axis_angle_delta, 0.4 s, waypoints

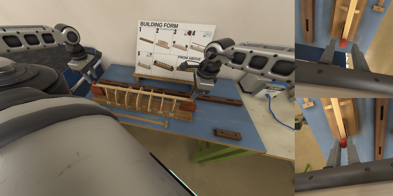R 462 84 150, 0 0 -100, 87 48 0, 14. L 211 542 155, 0 0 -100, -88 -48 0, 35. Base. Head 41 52. Camera 97 50 502, 47 41 -78, 66 -75 0

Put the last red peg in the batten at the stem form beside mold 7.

right position: 0.0 0.0 -1.0; rotation: 0.79 0.60 -0.11 0.4; gripper: 0.0
left position: 0.0 0.0 0.0
base: 0.0 0.0 0.0
